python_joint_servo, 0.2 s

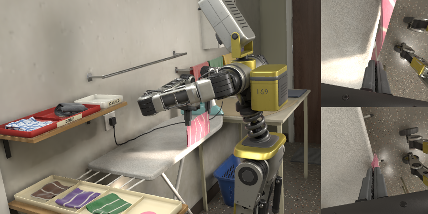R joints 60 59 -62 135 76 -100 -20, 324 -207 1012, 7 0 -100, -100 -1 -7, 2. L joints 76 19 -82 119 76 -100 8, 323 16 1012, 7 0 -100, -100 0 -7, 2. Torso joints 490. Base. Camera -522 1469 1513, 55 -80 -24, -83 -54 -10
right.servo_j([1.040, 1.027, -1.084, 2.353, 1.329, -1.752, -0.346])
right.gripper.move(0.002)
left.servo_j([1.329, 0.331, -1.432, 2.074, 1.328, -1.743, 0.134])
left.gripper.move(0.002)
torso.move(0.490)
base.move(0.000, 0.000, 0.000)

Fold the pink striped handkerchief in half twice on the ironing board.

right.servo_j([1.026, 0.999, -1.102, 2.286, 1.337, -1.751, -0.381])
right.gripper.move(0.001)
left.servo_j([1.305, 0.334, -1.432, 2.009, 1.354, -1.723, 0.073])
left.gripper.move(0.000)
